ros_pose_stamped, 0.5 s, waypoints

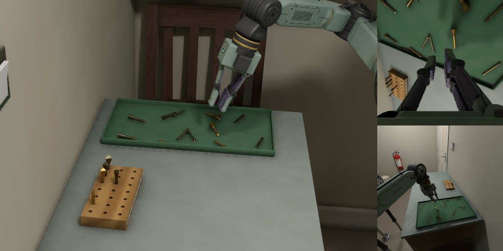R 630 -99 104, 35 12 -93, -91 -19 -36, 15. Base. Camera 635 1270 790, 4 -87 -49, -100 -7 4
pose: {position: {x: 0.6296, y: -0.0993, z: 0.1036}, orientation: {x: -0.764, y: 0.617, z: -0.098, w: 0.159}}
gripper: {position: 0.0155}
base: {forward: 0.0000, left: 0.0000, turn_left: 0.000}

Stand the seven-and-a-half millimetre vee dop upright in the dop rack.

pose: {position: {x: 0.5718, y: -0.1941, z: 0.0795}, orientation: {x: -0.613, y: 0.789, z: -0.002, w: 0.023}}
base: {forward: 0.0001, left: 0.0000, turn_left: 0.000}
